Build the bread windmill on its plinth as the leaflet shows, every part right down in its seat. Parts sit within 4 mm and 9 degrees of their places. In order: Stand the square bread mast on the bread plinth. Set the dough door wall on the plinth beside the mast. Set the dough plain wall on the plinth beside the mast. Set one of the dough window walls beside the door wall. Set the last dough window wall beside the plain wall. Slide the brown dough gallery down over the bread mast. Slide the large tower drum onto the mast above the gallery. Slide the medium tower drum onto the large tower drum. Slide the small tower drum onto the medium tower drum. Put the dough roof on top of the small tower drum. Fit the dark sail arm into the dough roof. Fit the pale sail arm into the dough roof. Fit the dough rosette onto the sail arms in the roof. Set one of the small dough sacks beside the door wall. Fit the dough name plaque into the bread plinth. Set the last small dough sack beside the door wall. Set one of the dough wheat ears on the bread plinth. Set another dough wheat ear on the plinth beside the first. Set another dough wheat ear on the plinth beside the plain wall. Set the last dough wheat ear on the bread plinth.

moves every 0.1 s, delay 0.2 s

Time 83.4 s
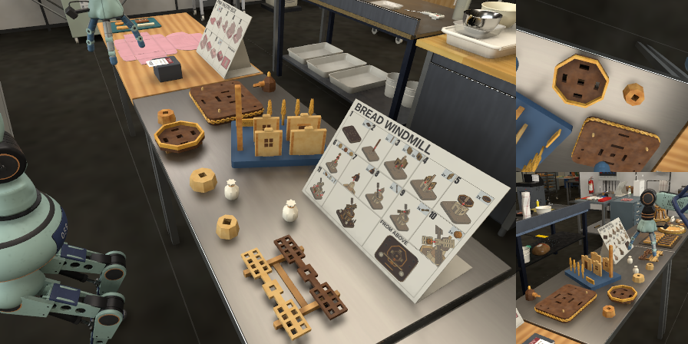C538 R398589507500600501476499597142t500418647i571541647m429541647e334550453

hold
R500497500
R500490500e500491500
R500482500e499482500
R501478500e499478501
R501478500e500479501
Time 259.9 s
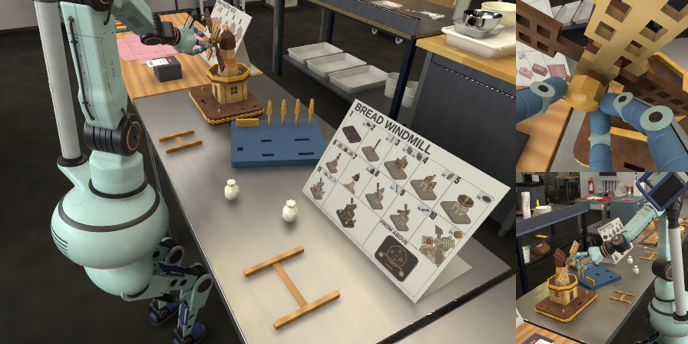C538 R451612577552546572525572435020t500459646i506502648m494502648e408537459

R504499502
R503499501
R503500501
hold
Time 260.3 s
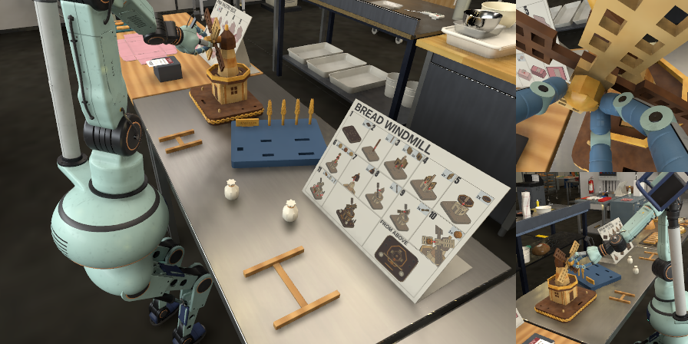C538 R453612578552546572525572435020t500459646i506502648m494502648e408537460

hold
hold
Rt500497500i500502500m500502500
hold
Rt500497500
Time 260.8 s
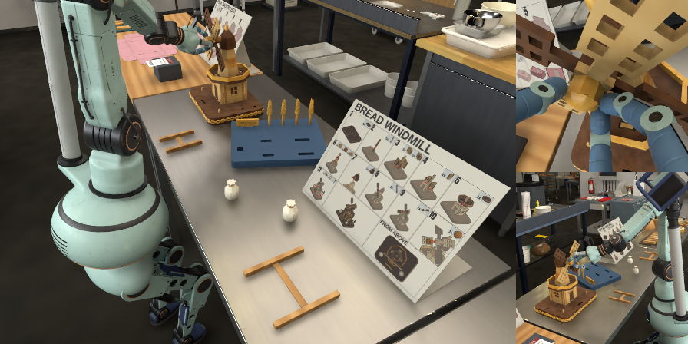C538 R454612578552546572525572435020t500459646i506502648m494502648e408537461

Rt500497500i501501500m500501500
Rt500497500m499501500
Rt500497500
Rt500497500i501501500
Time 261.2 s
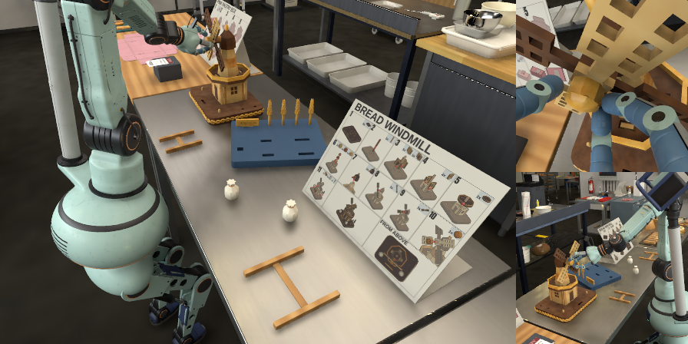C538 R454612578552546572525572436025t500456646i507504648m493504648e408537461

Rt500497500
Rm499501500
Rt500498500
Ri501500500
hold
Rt500499501i503502499m497502499
R499500499
R496501497
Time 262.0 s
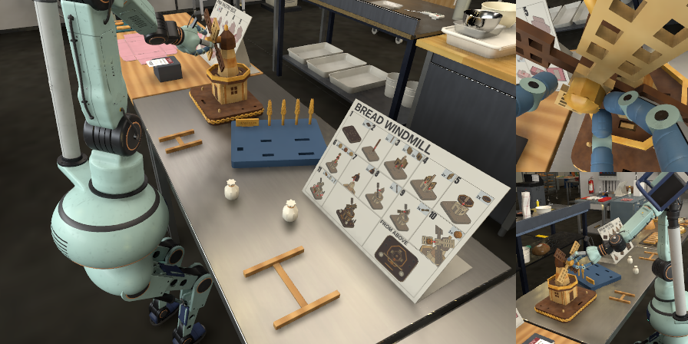C538 R454612578552546572525572436031t500451646i509505648m491505648e408537461

R488502494
R481504493500502500500
R480519497499508501500
R485534499498514502500
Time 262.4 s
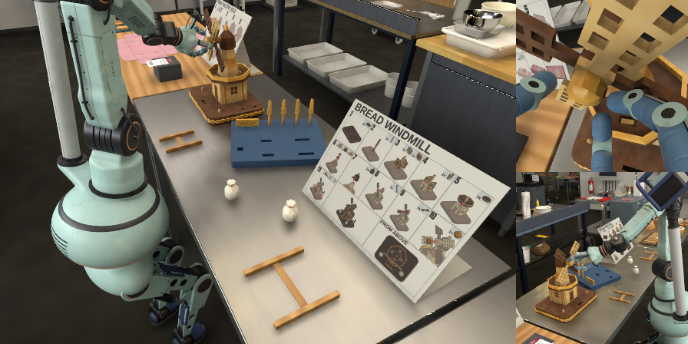C538 R451612577552546572525572436035t500450647i512507647m488507647e408537459

R496541487497521503500
R507540470497526504500
R516532458497526504500
R522524453497525504500
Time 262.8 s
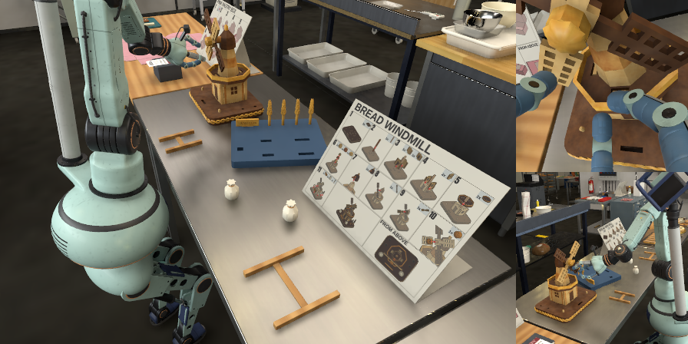C538 R446625573564549559510571430036t500450647i512507647m488507647e411538470

R525519451496525504500
R527516450496525505500
R527514451497524506500
R528512451497524506500
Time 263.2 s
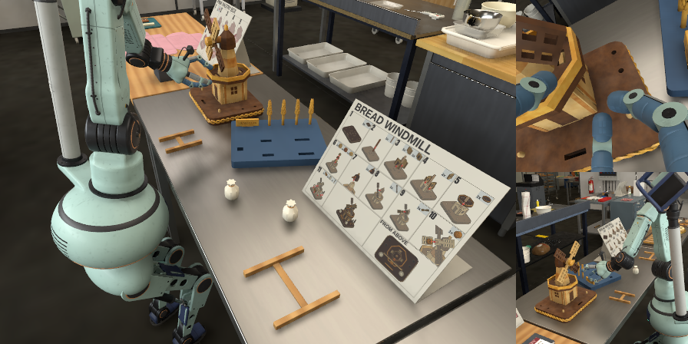C538 R455636552578555528479567429036t500450647i512507647m488507647e411538475

R529510450497524506500
R529509450498524506500
R529509450499524507500
R530508450499524508500
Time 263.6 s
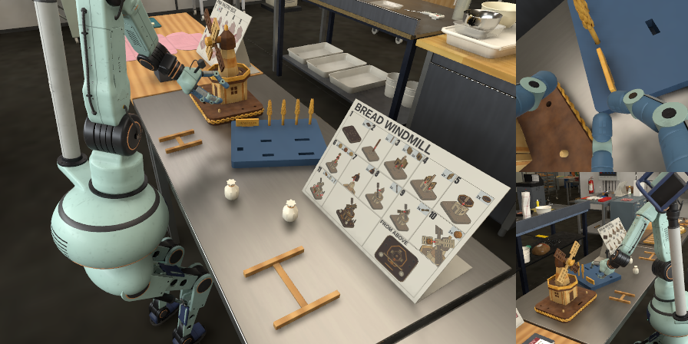C538 R467642530578563498449561439036t500450647i512507647m488507647e411538473

R531506449499524508500
R531505450500523508500
R530505451501523508500
R530505451502523508500
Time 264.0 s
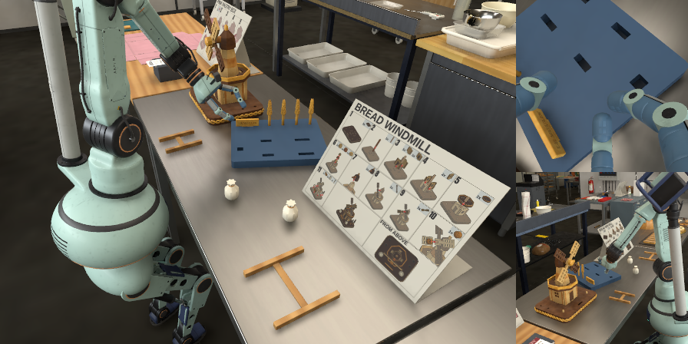C538 R479646507564571471425553461036t500450647i512507647m488507647e410538473

R530504452502523509500
R530503451503523509500
R530504451505523508500
R532503449506523509500
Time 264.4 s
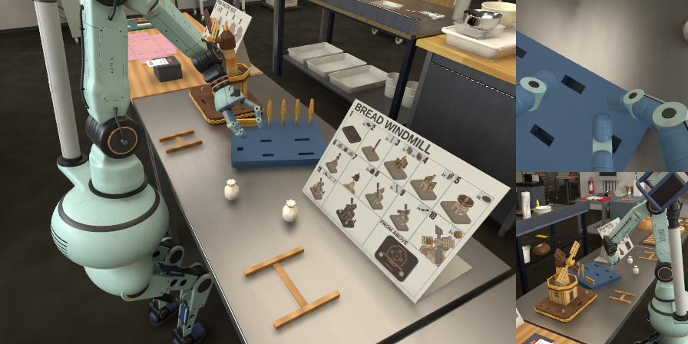C538 R491648486541579455410542492036t500450647i512507647m488507647e414539477

R533503447508524509500
R533503445510525509500
R531503444512525508500
R530503445514525507500
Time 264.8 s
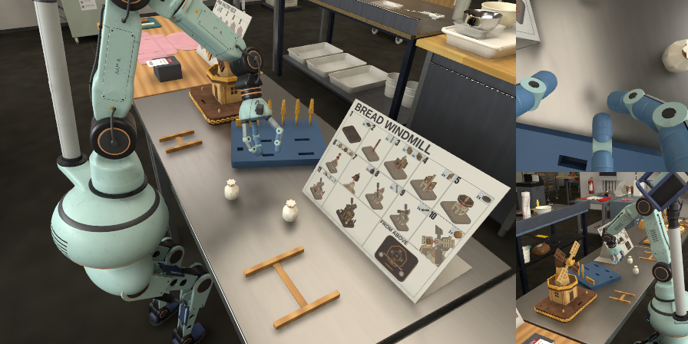C538 R503650464512588454408528528036t500450647i512507647m488507647e428542479

R528503446516525506500
R526503447518526505500
R521504454519524502500
R514504461520523499500
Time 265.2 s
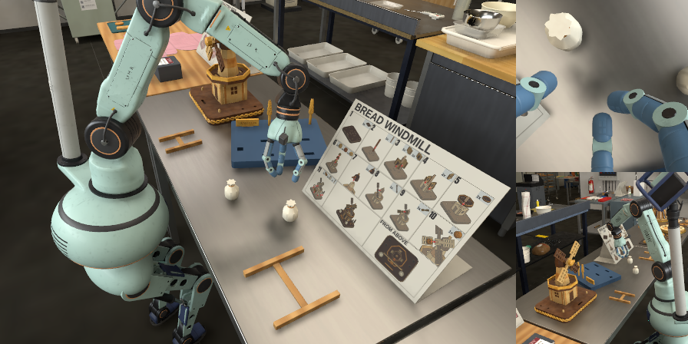C538 R515652441486596475425507565036t500450647i512507647m488507647e449550470

R505504471521523496500
R498504480521522494500
R497503489514514496500
hold
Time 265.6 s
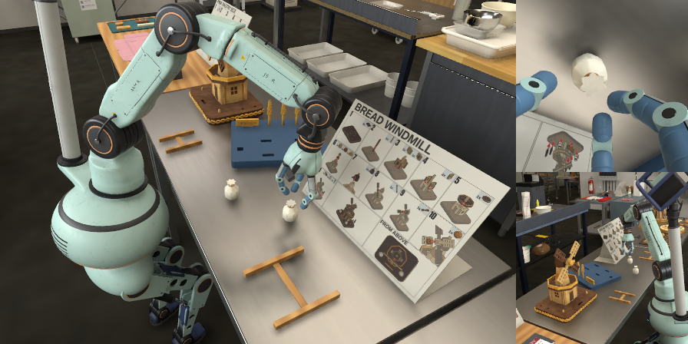C538 R522654425484598511453482586036t500450647i512507647m488507647e460559452

hold
R500500501500500500500
hold
Rt500505499i506503499m494503499
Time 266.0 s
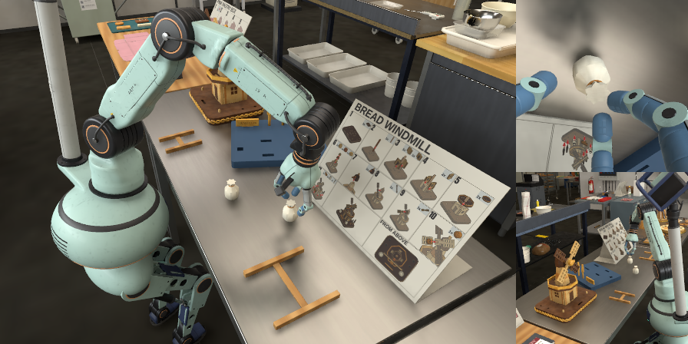C538 R521654422489596525463473589036t500450647i512507647m488507647e459560447

hold
Rt500504500i506503499m494503499
Ri507504500m493504500
Ri508505500m492505500
